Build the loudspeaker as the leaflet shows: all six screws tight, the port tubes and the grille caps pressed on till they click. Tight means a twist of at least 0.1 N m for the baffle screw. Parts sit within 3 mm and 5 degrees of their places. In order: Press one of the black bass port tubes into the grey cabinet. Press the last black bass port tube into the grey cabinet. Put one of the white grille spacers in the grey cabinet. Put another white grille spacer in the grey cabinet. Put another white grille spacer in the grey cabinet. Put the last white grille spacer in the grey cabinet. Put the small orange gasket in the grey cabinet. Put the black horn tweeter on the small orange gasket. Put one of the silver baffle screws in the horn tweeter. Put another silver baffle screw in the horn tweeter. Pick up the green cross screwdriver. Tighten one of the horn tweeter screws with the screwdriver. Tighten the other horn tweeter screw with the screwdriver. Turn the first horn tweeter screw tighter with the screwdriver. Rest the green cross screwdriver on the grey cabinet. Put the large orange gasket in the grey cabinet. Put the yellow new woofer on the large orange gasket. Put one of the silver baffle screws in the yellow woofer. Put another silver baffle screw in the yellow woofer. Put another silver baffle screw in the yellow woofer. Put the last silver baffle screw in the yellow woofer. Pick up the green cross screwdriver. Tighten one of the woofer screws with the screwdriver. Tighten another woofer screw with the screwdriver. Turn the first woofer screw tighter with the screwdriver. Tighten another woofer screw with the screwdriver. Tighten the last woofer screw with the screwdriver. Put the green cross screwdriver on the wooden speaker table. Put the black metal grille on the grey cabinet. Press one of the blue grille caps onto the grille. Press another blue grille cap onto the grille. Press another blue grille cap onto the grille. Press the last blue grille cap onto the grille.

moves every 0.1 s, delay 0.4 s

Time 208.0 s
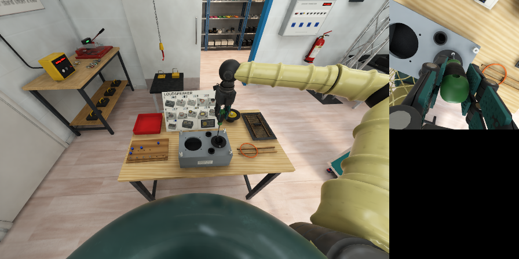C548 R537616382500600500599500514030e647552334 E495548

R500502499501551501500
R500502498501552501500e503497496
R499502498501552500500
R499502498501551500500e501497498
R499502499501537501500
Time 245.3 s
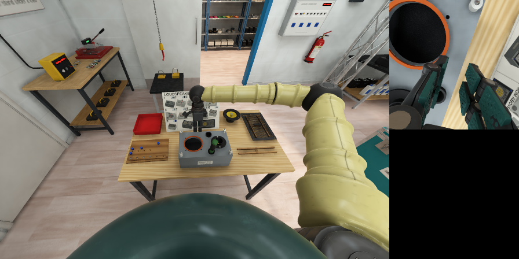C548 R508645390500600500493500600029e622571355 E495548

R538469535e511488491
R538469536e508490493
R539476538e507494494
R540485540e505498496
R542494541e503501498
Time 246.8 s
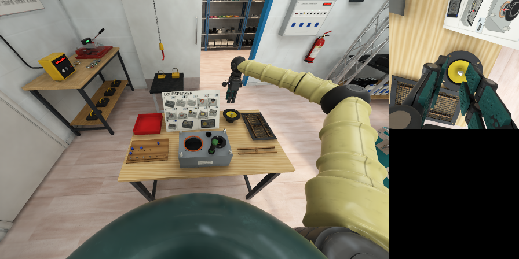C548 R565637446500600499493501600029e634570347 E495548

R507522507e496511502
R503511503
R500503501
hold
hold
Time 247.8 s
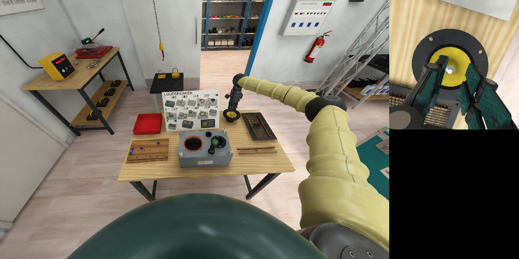C548 R575663456500600500493500600029e629582351 E495548

R501510499
R499507499e499507501
R500507499
R501505499
R500503500
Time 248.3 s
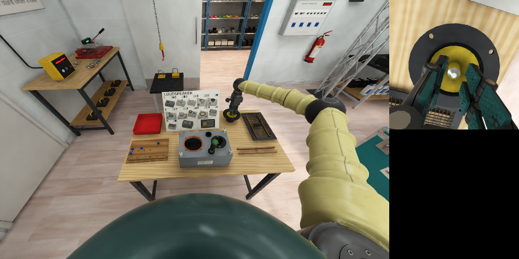C548 R578671455500600500493500600029e630585350 E495548

hold
hold
hold
R499499500
R499500500500500500471
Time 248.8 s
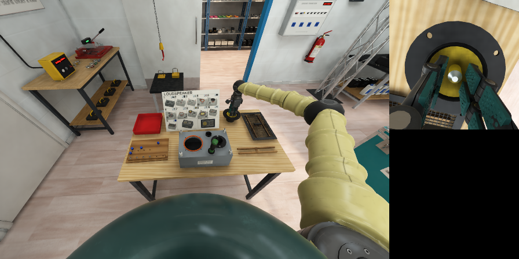C548 R578674455500600500493500600029e629586350 E495548

hold
hold
R500499500
hold
hold
hold
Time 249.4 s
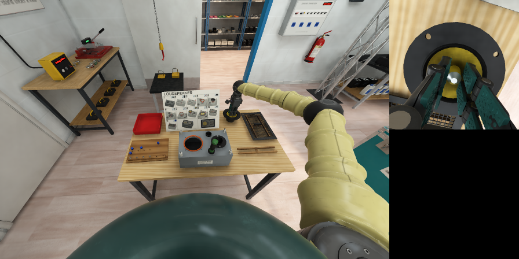C548 R578674455500600500493500600017e629586350 E495548

R501498500
R501495499
R500488499
R498477499
R495464496e506486497
R491451493e507482497
R489442491
R489438489e509474494
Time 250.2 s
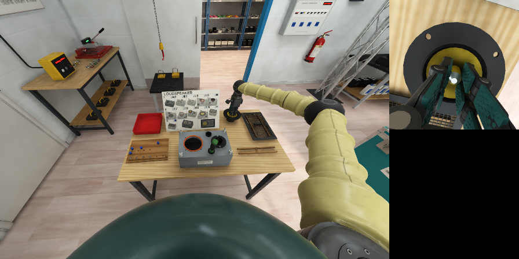C548 R578674454500600500493500600017e630585349 E495548

R489436488e508475494
R489435488e505474496
R489434489e504472495
R488436487e504474494
R484439482e503476495
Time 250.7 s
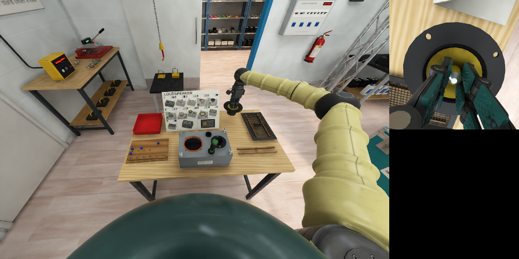C548 R574649451500600500493500600017e634575347 E495548

R479443476500501500500e503477495
R472450470
R467459466
R462475460e501488497
R458491456499501500500e502498498
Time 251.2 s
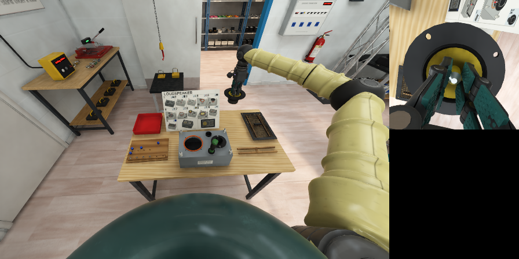C548 R568617444500600500493500600017e636562344 E495548

R458508455
R460517456
R461523456e498507503
R460524456e496509505
R460525457500501500500e493508507
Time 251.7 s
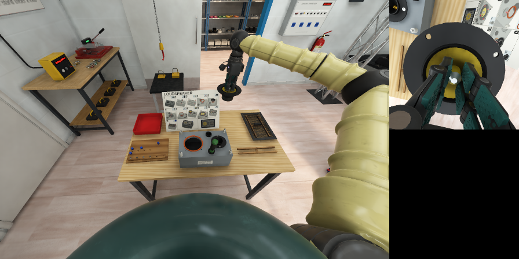C548 R551602425501600501495499600017e638555342 E495548

R460525458e490507509
R460525457e487507511
R460525457e484508513
R461525457e480510515
R462525458499501500500
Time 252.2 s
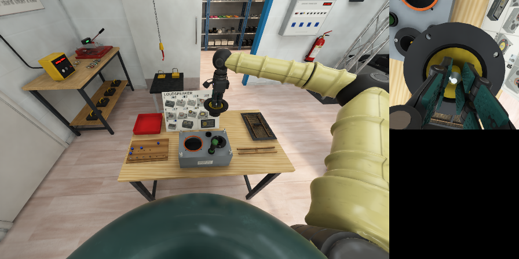C548 R530614402501600501496499600017e636558344 E495548

R465522461
R469518467e478507514
R477513475
R484509483
R492503491
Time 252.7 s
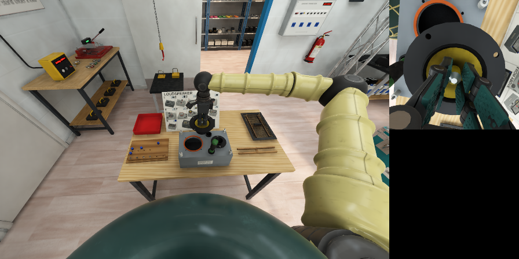C548 R510629380501600500497500600017e627562351 E495548

hold
hold
hold
R500503499
R500508499
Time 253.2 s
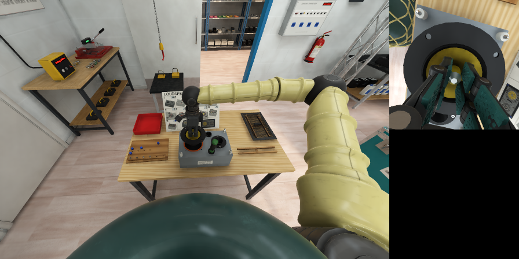C548 R499636368500600500497500600017e618565357 E495548

R500513499e499511501
R499514500
R500512500
R500509500
R500516499
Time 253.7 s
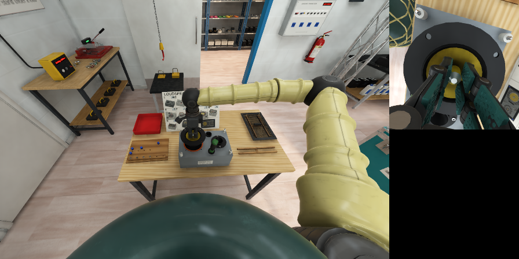C548 R500639368500600500497500600017e618566357 E495548

R500524499e499515501
R500521499
R500513500
R500506499
R499505499
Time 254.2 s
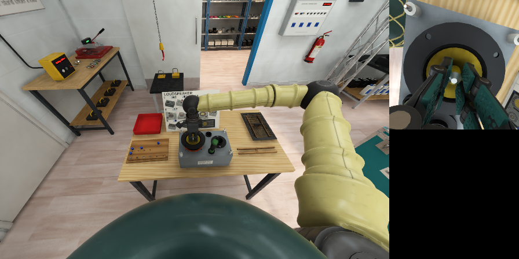C548 R500649368500600500497500600017e618570358 E495548

R499503500
R499502500
hold
hold
R499500500500499500515
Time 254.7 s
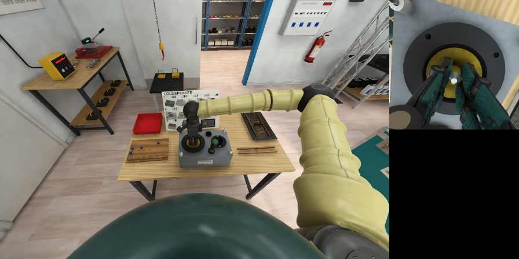C548 R499655368500600500497500600017e617574358 E495548

R500500500500499500510
hold
hold
R499499500
R499497499
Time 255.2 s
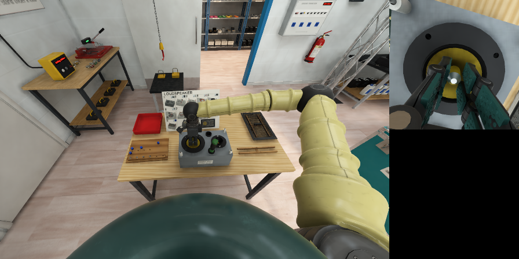C548 R499656368500600500496500600028e617575358 E495548

R500489499e502497499
R499482500501502500500e502494499
R489478500501507501500
R478480498500512502500
R466489498500520504500e476499511
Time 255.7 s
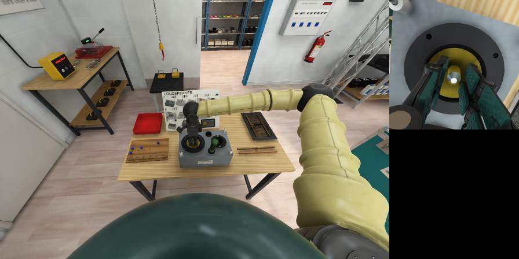C548 R499655368500600500496501600027e617574358 E495548

R457499498501526505500
R453505498501528505500e464511516
R453508497502528504500e462512515
R454513497503527504500
R455517497503527505500e461515511
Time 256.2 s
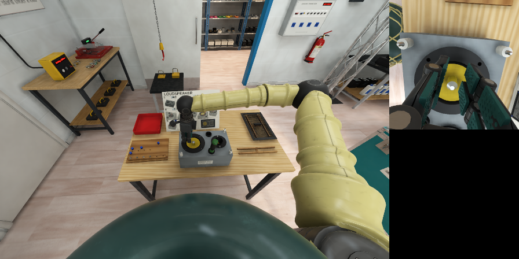C548 R489647368496600501520500598027e612572361 E495548

R455521498504526504500e458522510
R457527497504526504500e457523509
R457529497504526504500e457522507
R458527498504525503500e455522505
R458525498505525502500e453521503
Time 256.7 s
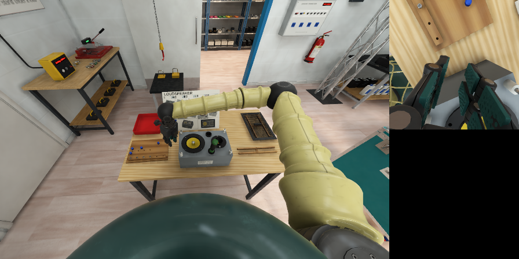C548 R464654367491599508565500576027e591578368 E495548

R459528497505525502500e450526500
R463525498505523502500e455523498
R469521498505519501500e461518497
R477515498504514501500e470513497
R484511499502510501500e479510497
